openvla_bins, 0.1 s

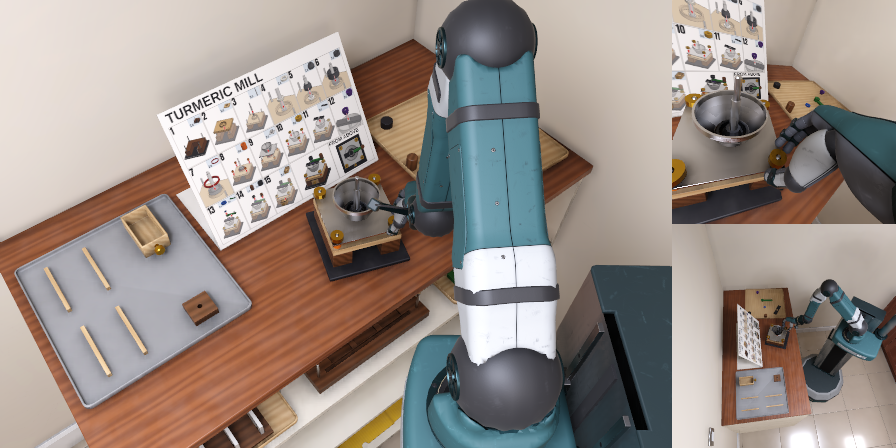R 115 -7 1185, -31 49 81, 35 -74 58, 34, tips 15 22 124, 24 71 126, 6 71 125. Base. Camera 1029, -1 -62 -78

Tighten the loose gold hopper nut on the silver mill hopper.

127 128 128 126 128 119 89 128 128 128 128 128 128 128 128 128 128 128 128
